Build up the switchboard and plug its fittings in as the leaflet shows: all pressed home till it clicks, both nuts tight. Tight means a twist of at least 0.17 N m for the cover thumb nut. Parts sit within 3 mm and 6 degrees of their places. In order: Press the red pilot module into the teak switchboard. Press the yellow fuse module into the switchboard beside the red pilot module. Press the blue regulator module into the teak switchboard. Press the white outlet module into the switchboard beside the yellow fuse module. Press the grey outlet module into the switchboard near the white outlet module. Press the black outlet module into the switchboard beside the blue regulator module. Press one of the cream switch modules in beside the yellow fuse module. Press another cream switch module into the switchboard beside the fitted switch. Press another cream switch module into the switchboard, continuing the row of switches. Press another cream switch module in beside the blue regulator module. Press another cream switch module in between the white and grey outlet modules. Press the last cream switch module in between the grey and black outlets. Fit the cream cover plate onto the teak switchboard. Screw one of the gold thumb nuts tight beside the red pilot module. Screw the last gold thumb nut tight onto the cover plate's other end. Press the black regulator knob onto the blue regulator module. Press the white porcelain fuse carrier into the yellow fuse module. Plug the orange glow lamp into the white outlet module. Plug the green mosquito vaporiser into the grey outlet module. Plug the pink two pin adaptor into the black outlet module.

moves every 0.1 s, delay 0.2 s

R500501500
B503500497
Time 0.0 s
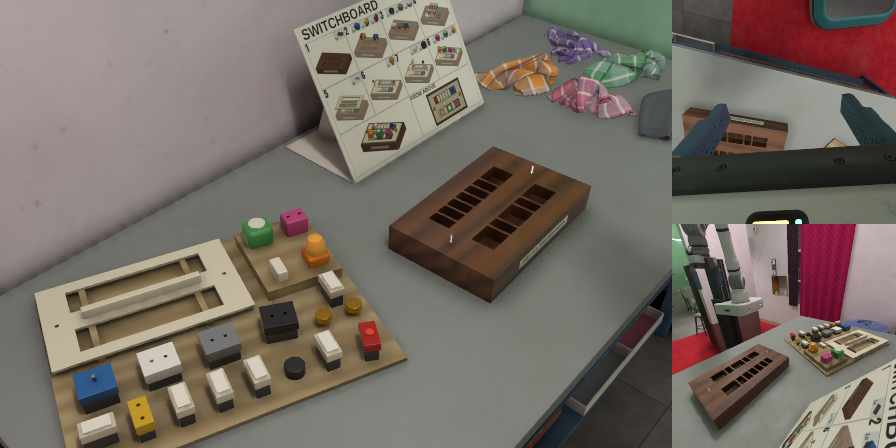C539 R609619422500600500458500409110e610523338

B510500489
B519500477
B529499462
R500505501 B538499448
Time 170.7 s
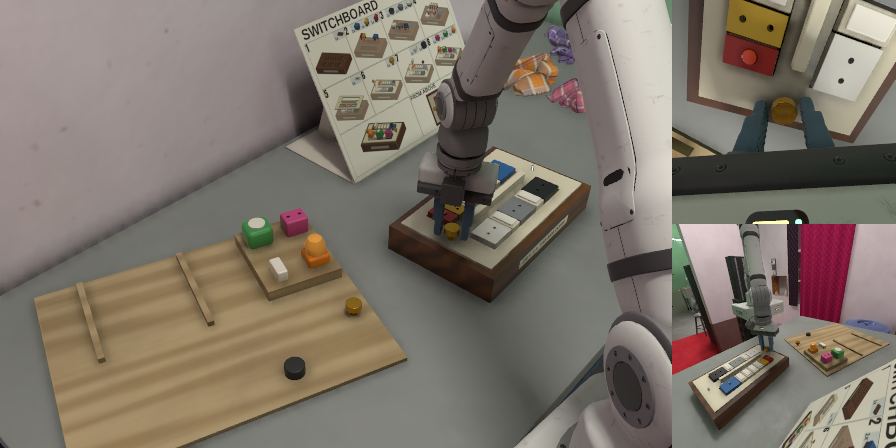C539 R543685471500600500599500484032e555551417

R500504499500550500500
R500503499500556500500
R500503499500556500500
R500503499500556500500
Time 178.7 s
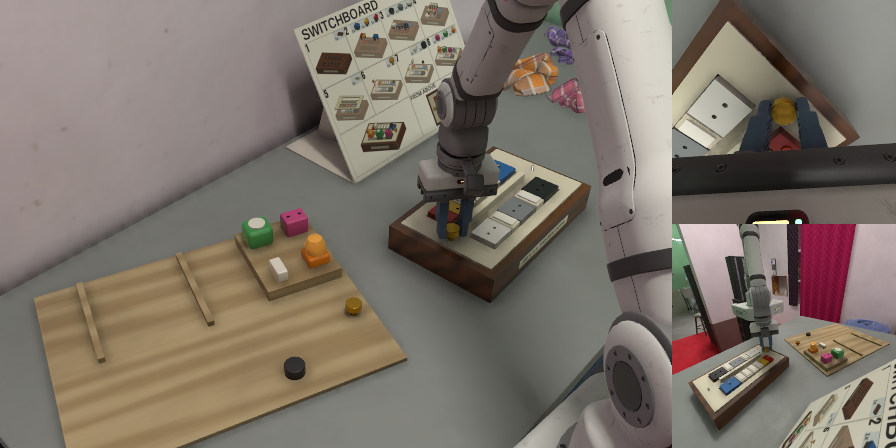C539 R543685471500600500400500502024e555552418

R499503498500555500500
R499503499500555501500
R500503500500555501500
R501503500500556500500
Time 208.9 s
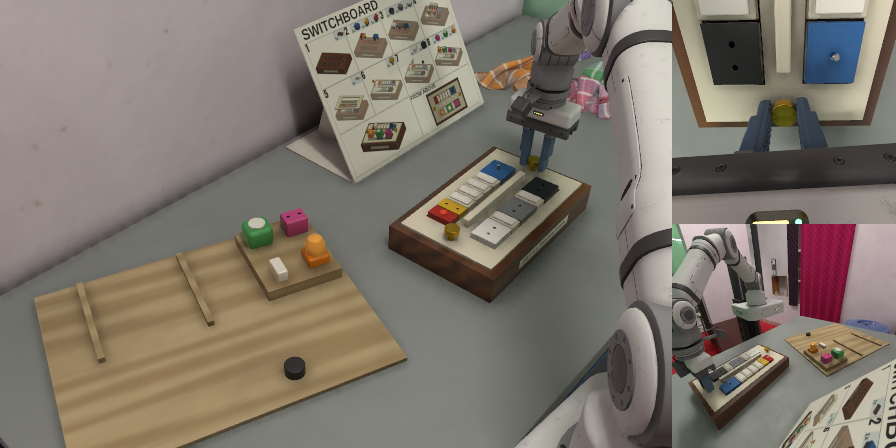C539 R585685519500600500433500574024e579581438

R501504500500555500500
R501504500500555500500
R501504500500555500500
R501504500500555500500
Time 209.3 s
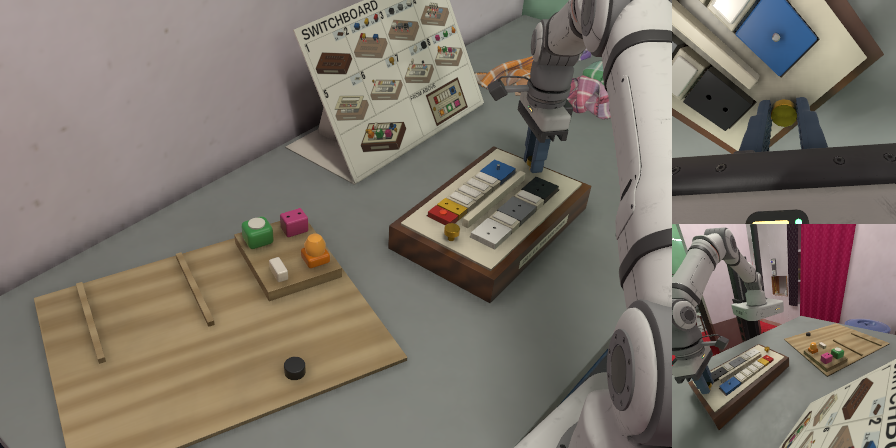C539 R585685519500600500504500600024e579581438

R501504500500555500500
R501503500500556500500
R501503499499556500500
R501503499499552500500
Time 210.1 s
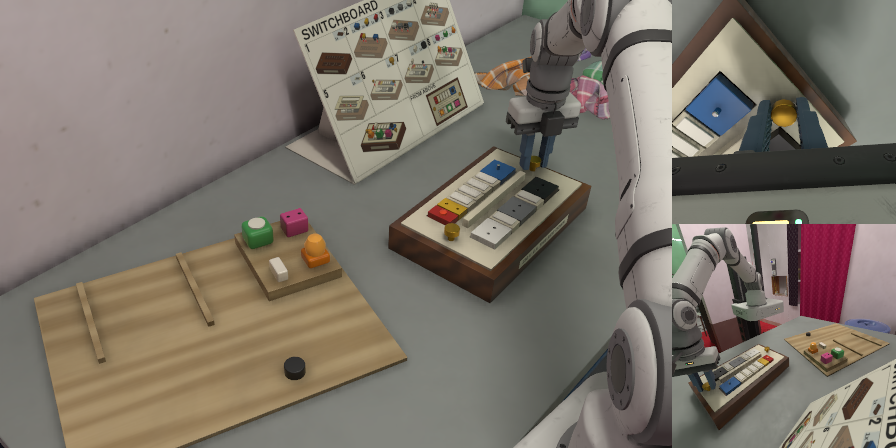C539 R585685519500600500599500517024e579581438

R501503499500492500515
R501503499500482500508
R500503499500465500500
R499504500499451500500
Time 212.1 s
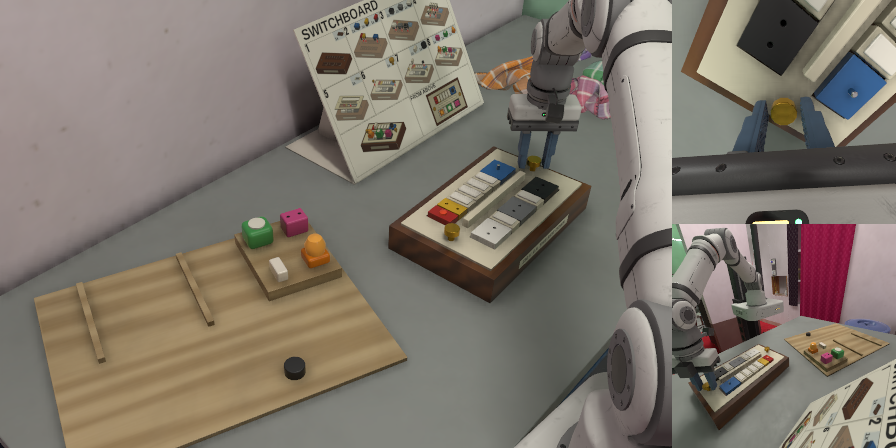C539 R585685519500600500400500492032e579582438

R500504500500443500500
R500504500500442500500
R500503500500442500500
R500503500500442500500
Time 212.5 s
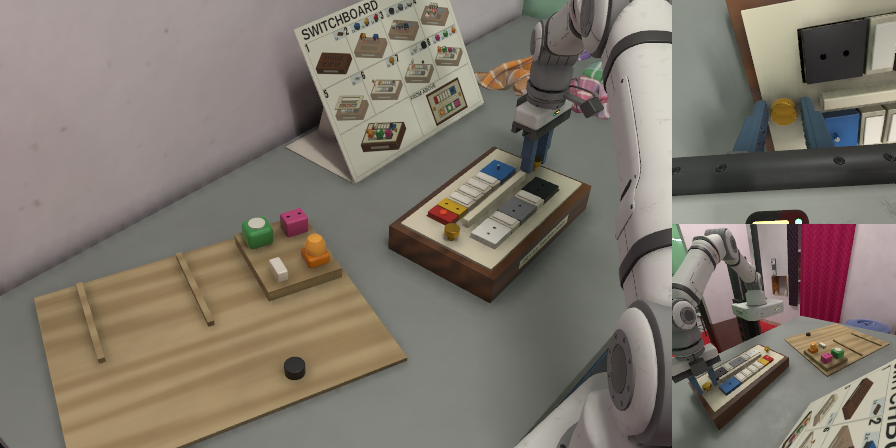C539 R585685519500600500437500423032e579582438

R501504500500442500500
R501504500501442500500
R500504500501442500500
R500503500500442500500
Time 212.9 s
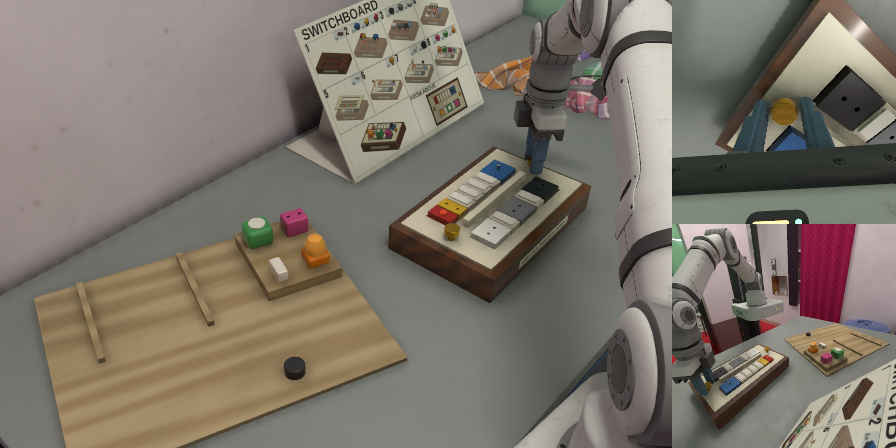C539 R585685519500600500523500403032e579582438

R500504500500442500500
R500504500500450500479
R500504500500486500500
R500503500500527500500
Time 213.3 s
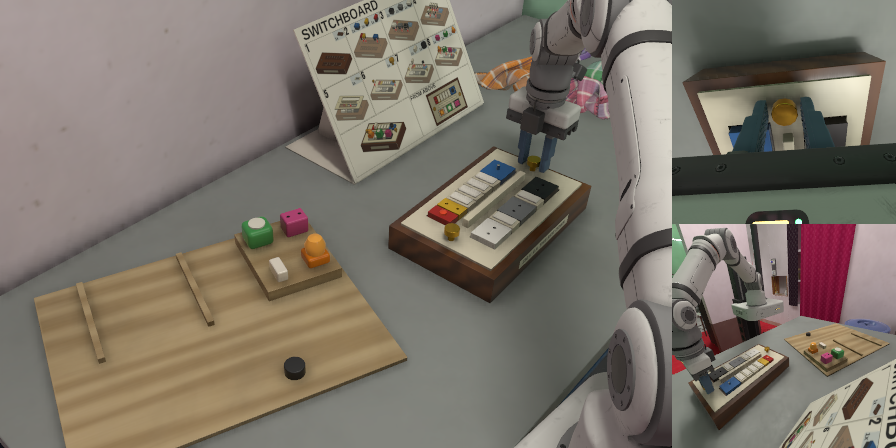C539 R585685519500600500586500449032e578582438

R500504500500550500500
R500504500500555500500
R500504500500556500500
R500504500500556500500
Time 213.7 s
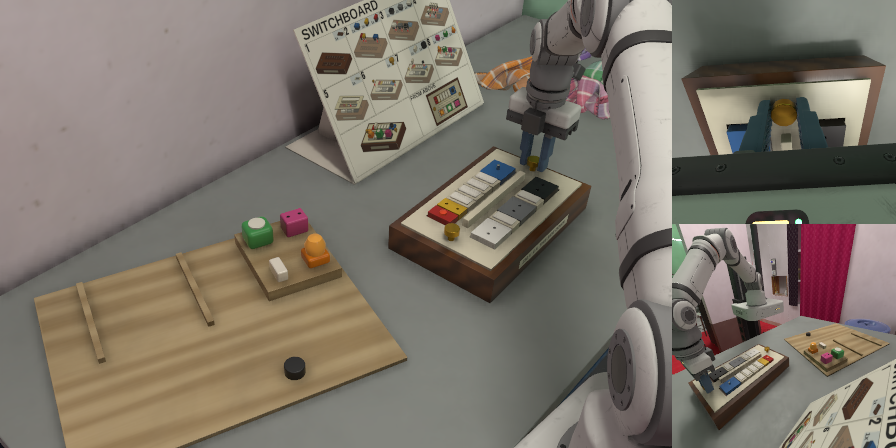C539 R585685519500600500570500429024e578582438

R500504500500555500500
R500504500500555500500
R500504500500555500500
R500504500500556500500
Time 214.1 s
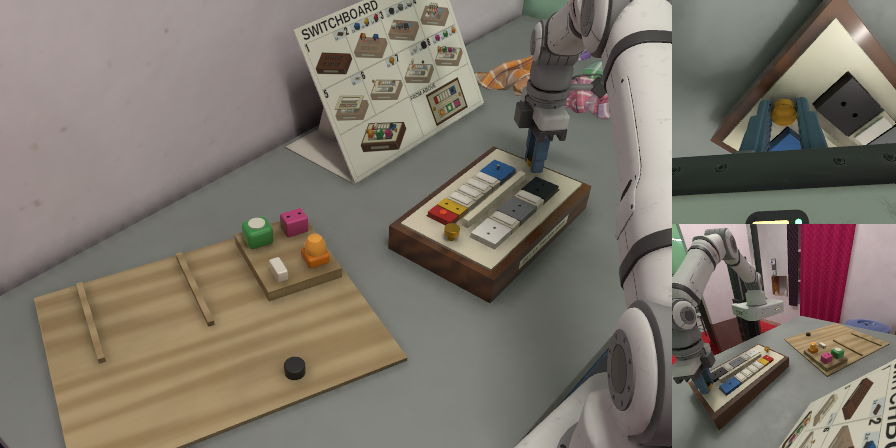C539 R585685519500600500501500400024e579582438

R500504500500556500500
R500504500500555500500
R500504500500555500500
R500503500500555500500
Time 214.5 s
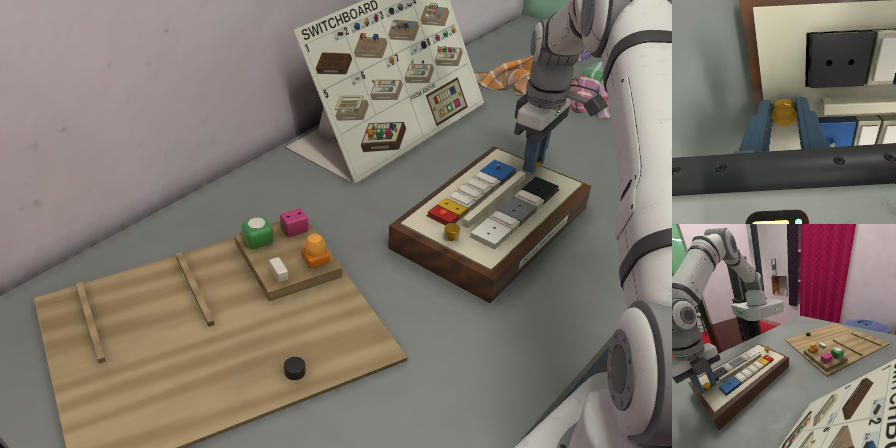C539 R585685519500600500430500428024e579582438

R500503500500555500500
R500504500500555500500
R500504500500556500500
R500504500500556500500
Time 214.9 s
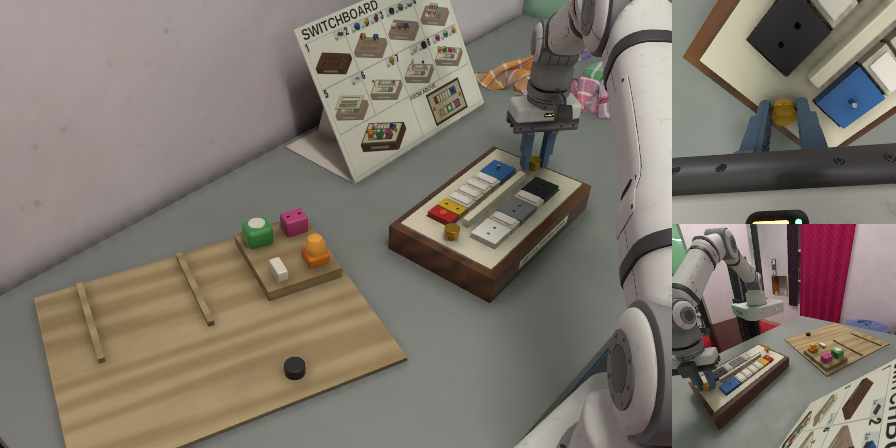C539 R585685519500600500400500506024e579581438

R500504500500555500500
R500504500500555500500
R500503500500555500500
R500503500500555500500
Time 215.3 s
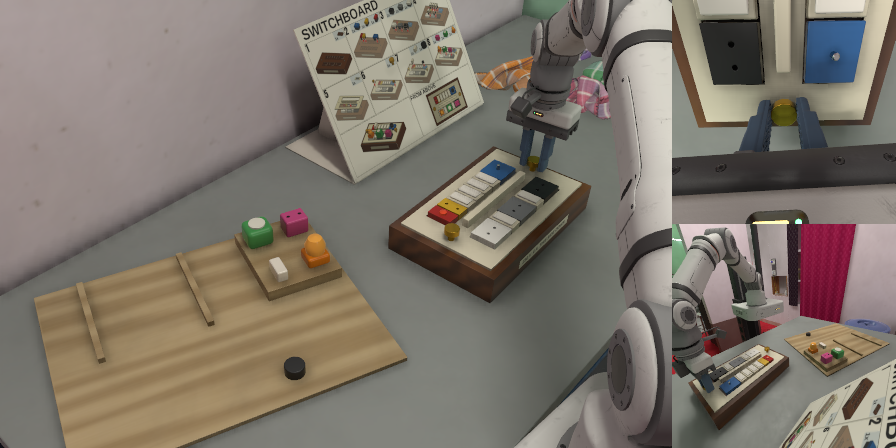C539 R585685519500600500433500574024e579581438

R500503500500556500500
R500503500500556500500
R500503500500555500500
R500503500500555500500
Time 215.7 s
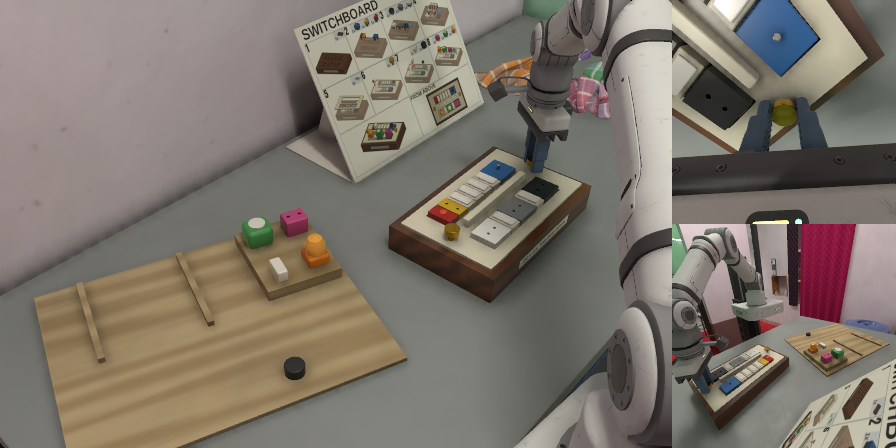C539 R585685519500600500494500600024e579581438

R500503500500555500500
R500503500500555500500
R500503500500555500500
R500503500500552500500
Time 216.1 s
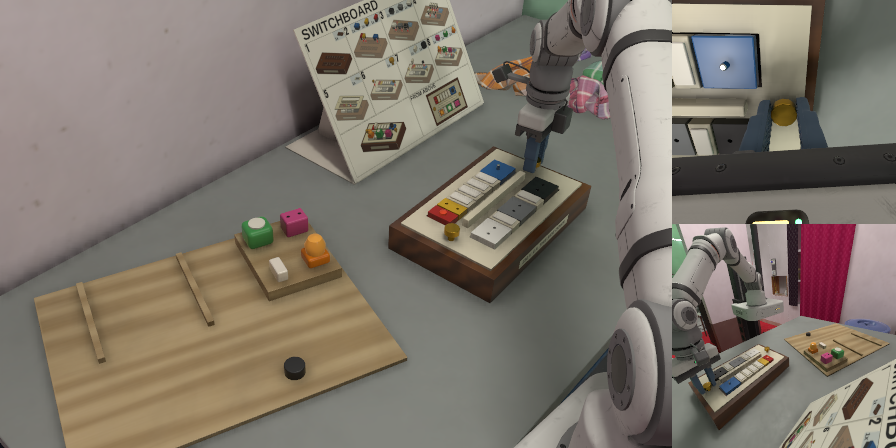C539 R585685519500600500572500569024e578581438

R500503500500534500500
R500503500500515500500
hold
hold
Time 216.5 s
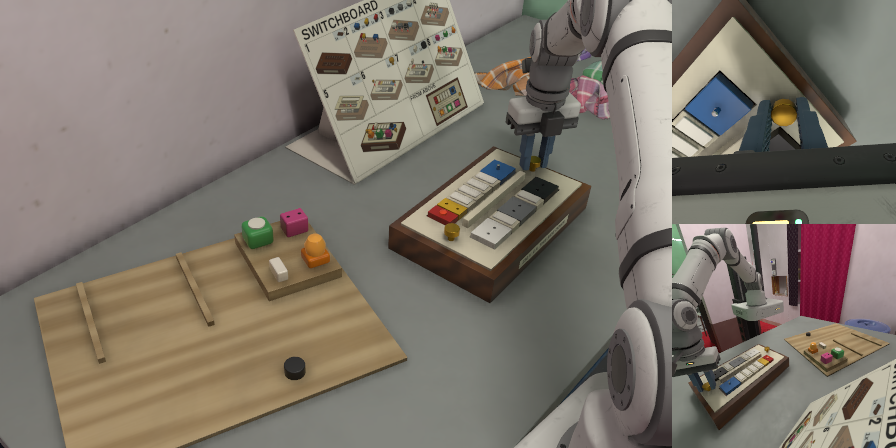C539 R585685519500600500598500517024e578582438

R500503500500492500515
R500503500500482500508
R500503500500466500500
R500503500500453500500
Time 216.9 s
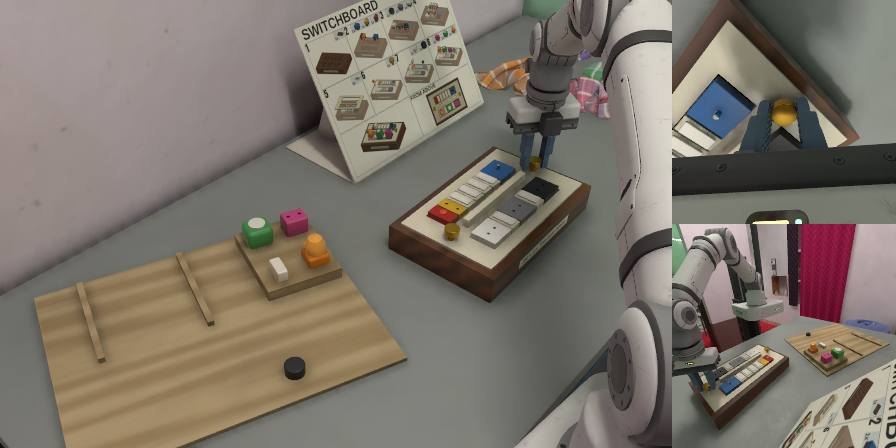C539 R585685519500600500597500523024e578582438

R500504499500446500500
R501505499500444500500
R501504500500444500500
R500504500500444500500
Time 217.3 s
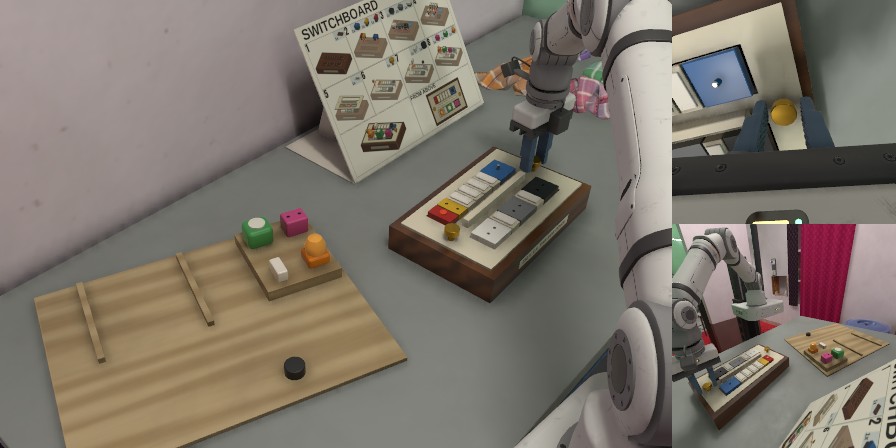C539 R585685519500600500571500570032e578581438

R499504500499444500500
R499504499499444500500
R500504500500444500500
R500504500500444501500
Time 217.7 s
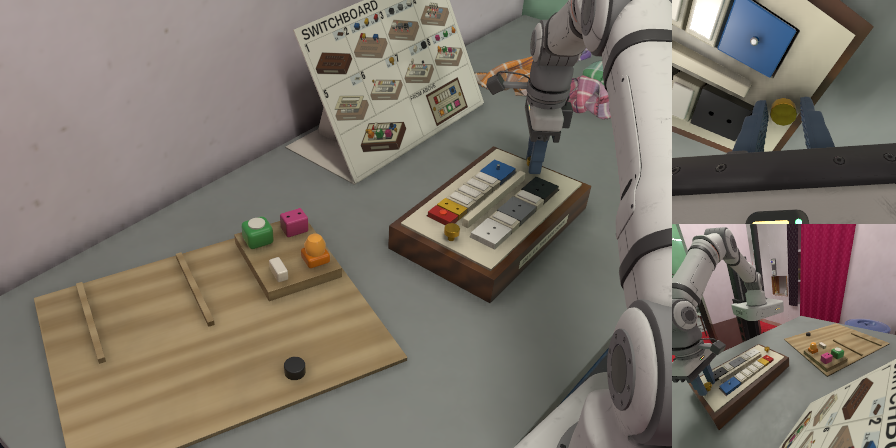C539 R585685519500600500491500600032e578582438

R500504500500445500500
R500504500500445500500
R500503500500444500500
R501503500500444500500
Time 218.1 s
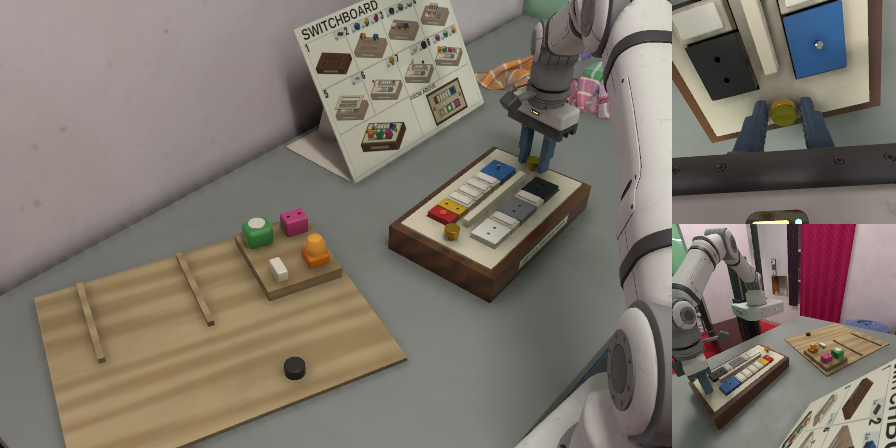C539 R585685519500600500424500565032e578582438

R501504500500444500500
R500504500500444500500
R500504500500444500500
R500504500500444500500
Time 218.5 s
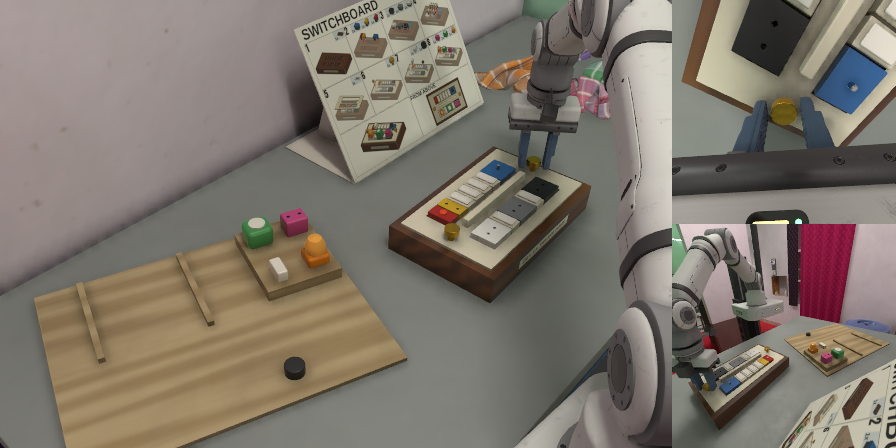C539 R585685519500600500400500502032e579582438

R500504500500444500500
R500503500500444500500
R500503500500445500500
R500503500500445500500
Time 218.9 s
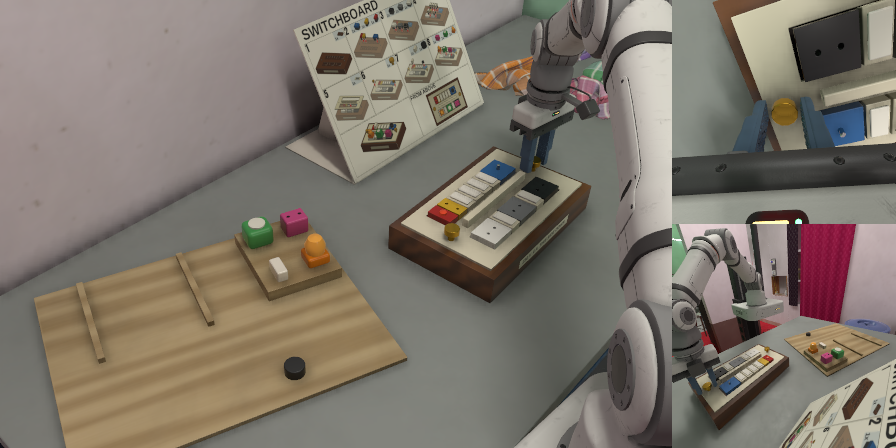C539 R585685519500600500435500424032e579582438

R500504500500444500500
R500504500500444500500
R500504500501444500500
R500503500501444500500
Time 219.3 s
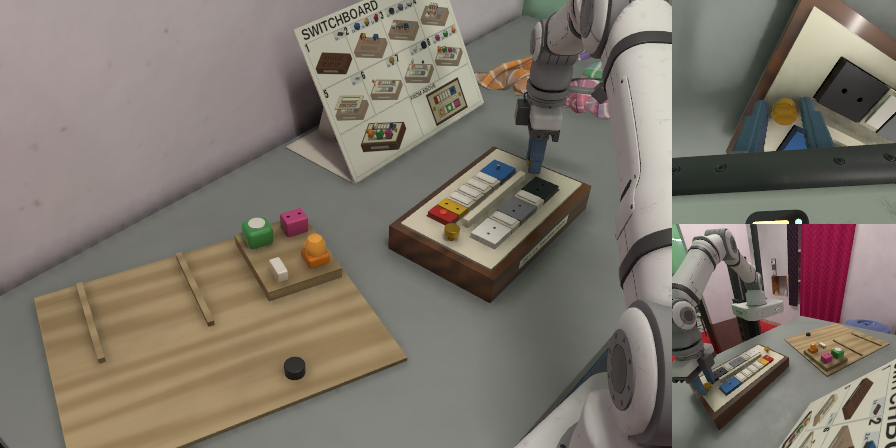C539 R585685519500600500507500400032e578582438

R500503499500444500500
R500504499500451500479
R500504499500487500500
R501504499500527500500
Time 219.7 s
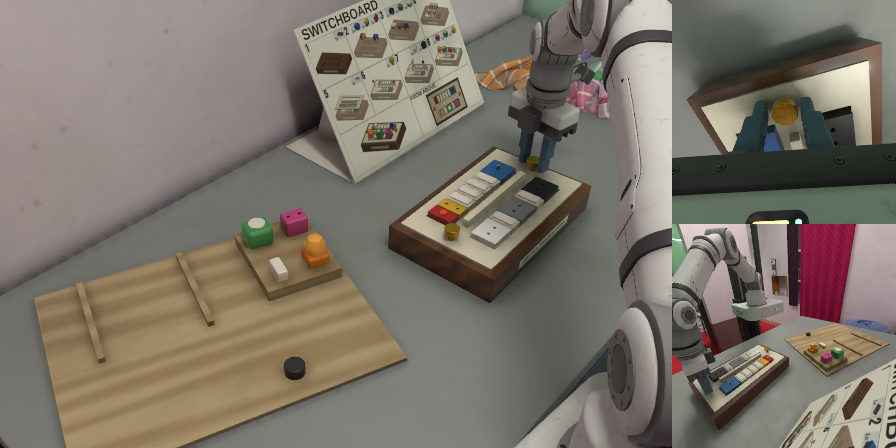C539 R585685519500600500575500434032e578582438

R501503500500550500500
R500503500500555500500
R500503500500555500500
R500503500500555500500
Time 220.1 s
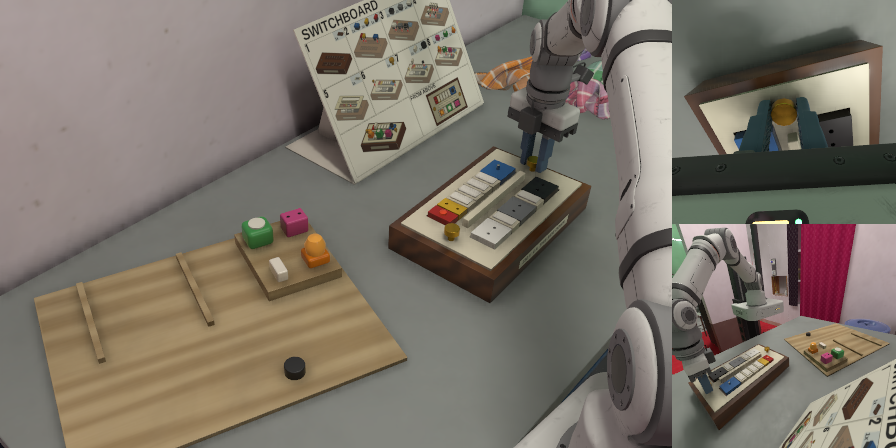C539 R585685519500600500548500412024e578582438

R500503500500555500500
R500503500500555500500
R500504500500555500500
R500504500500554500500
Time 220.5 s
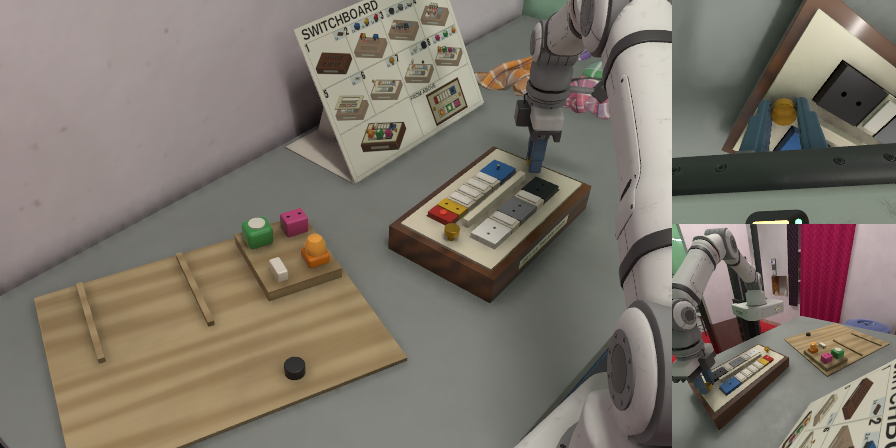C539 R585685519500600500473500404024e578582438

R500504500500554500500
R500503500500555500500
R500503500500555500500
R500503500500555500500
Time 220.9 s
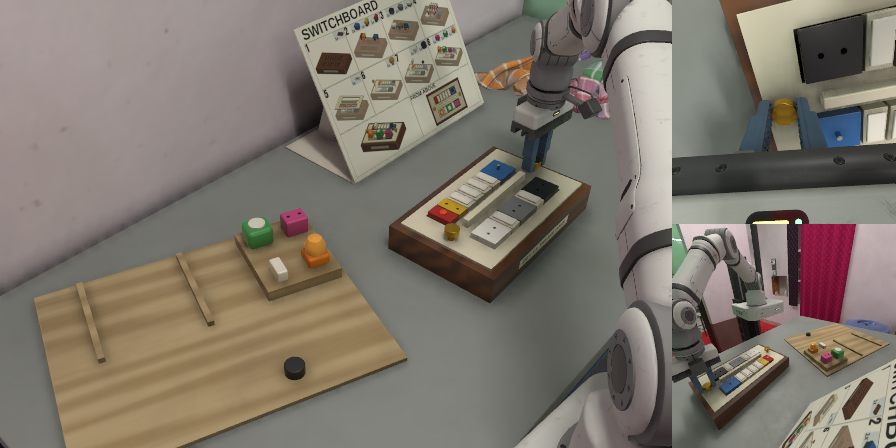C539 R585685519500600500414500449024e579582438

R500503500500555500500
R500503501500555500500
R500503500500554500500
R500503500500555500500
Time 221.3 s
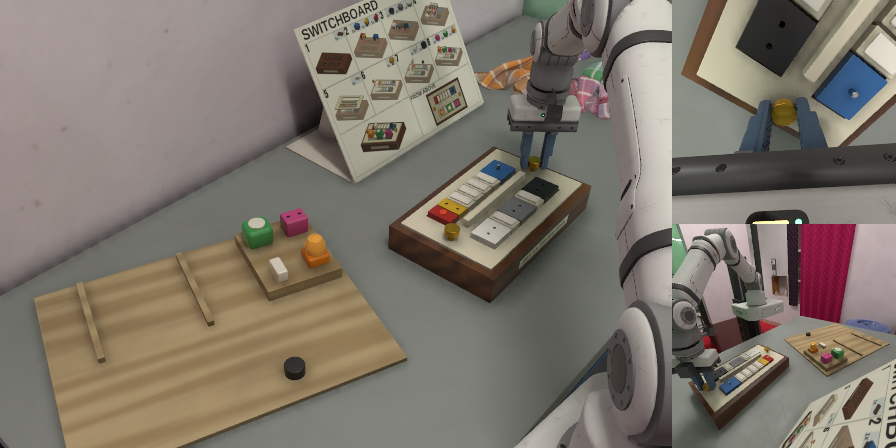C539 R585685519500600500403500523024e579582438

R500503500500555500500
R500503500500555500500
R500503500500555500500
R499503500500556500500
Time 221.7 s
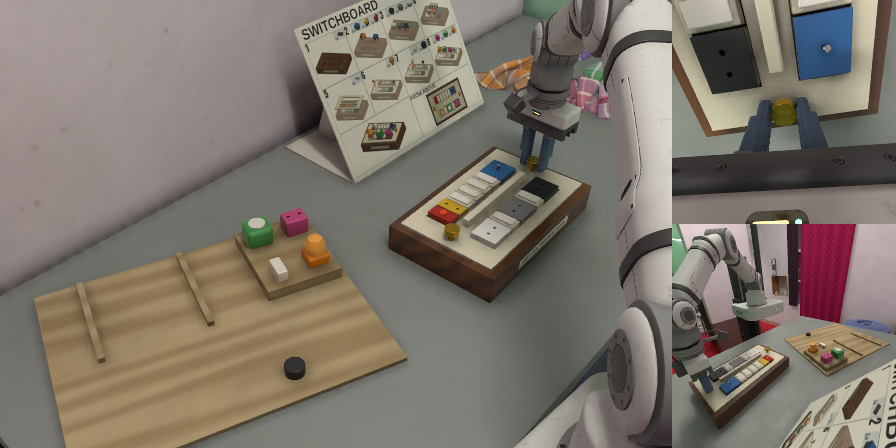C539 R585685519500600500445500583024e579582438

R500504500500556500500
R500504500500556500500
R500504500500556500500
R500504500500552500500
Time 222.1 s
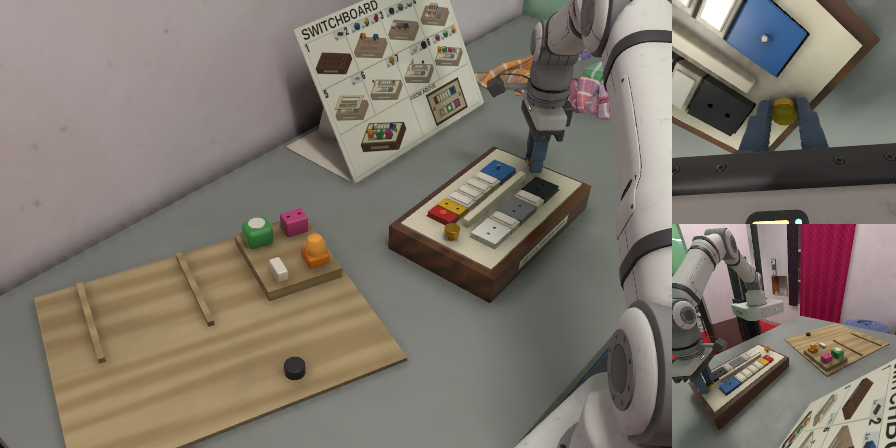C539 R585685519500600500518500598024e579582438

R500504500500534500500
hold
R500504500500503500500
hold
